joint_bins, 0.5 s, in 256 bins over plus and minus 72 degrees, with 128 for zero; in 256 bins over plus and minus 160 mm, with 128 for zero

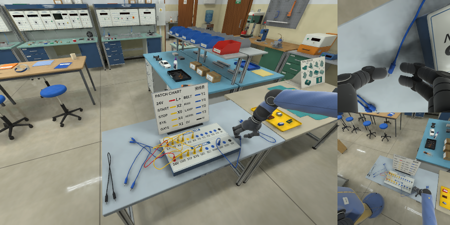R joints 97 64 -118 96 -57 -1 38, 769 -531 29, 18 8 -98, 12 99 10, 24, tips 0 -25 159, 15 21 160, -15 21 160. Torso joints 723. Base. Head -2 38. Camera 142 -12 751, 78 -2 -62, -3 -100 -1

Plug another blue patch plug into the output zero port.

125 128 130 130 128 122 145 36 128 129 128 128 128 129 128 128 128 128 128 128 128 128 128
